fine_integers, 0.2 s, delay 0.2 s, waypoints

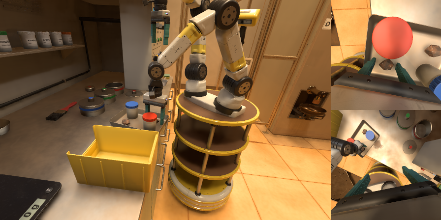R 395 -187 1287, -1 0 -100, -6 -100 0, 110. L 542 -7 918, 0 1 -100, 50 -87 -1, 68. Camera 948 549 1332, -58 -68 -45, -78 63 5
39487,-18674,128685,31362,-962,-86,11000,54200,-731,91839,-30288,-8091,-21,6825

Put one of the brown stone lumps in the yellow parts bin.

39519,-18645,128647,31351,-1176,-84,11000,54211,-777,91960,-30296,-8082,-25,2825
